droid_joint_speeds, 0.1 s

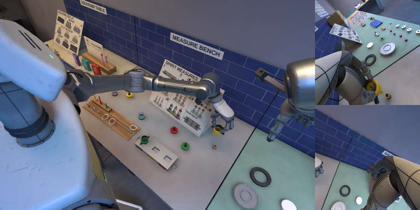R joints 77 63 -36 105 -109 99 -129, 600 -207 500, 0 0 -100, 100 0 0, 104, tips 9 -10 133, 25 112 135, 7 113 135, -11 113 131. L joints 54 30 -47 92 68 -66 -13, 684 18 182, 1 0 -100, -33 94 -1, 24, tips 15 -28 134, 26 -67 135, 6 -69 135, -11 -47 60. Torso joints 870. Base. Camera 152 -301 892, 35 60 -72, 87 -50 1

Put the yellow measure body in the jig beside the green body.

[0.05, -0.03, -0.01, 0.04, 0.00, 0.05, 0.06, 0.00, 0.000, 0.000, 0.000, 0.000, 0.000, 0.000, 0.000, 0.000, 0.000, 0.000, 0.000, 0.000, -0.03, 0.05, 0.02, 0.08, 0.00, 0.00, 0.02, 0.91, 0.000, 0.001, -0.009, 0.000, 0.000, 0.000, 0.000, 0.000, 0.000, 0.000, 0.000, 0.000, 0.000, -0.035, 0.055, -0.01]
